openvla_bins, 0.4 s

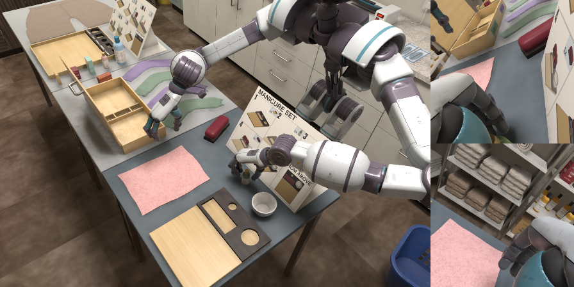R -188 -44 1246, -3 68 73, -82 40 -41, 66, tips 21 15 153, 30 101 155, 6 101 155. L 123 117 1272, -3 68 74, 89 35 -29, 40, tips 21 -27 153, 30 -87 155, 6 -88 154. Base. Camera 1064, 3 -68 -73

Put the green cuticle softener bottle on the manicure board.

128 128 128 128 128 128 142 128 128 128 128 128 128 128 128 128 128 128 128 128 128 128 56 128 124 128 128 134 128 128 134 128 128 128 128
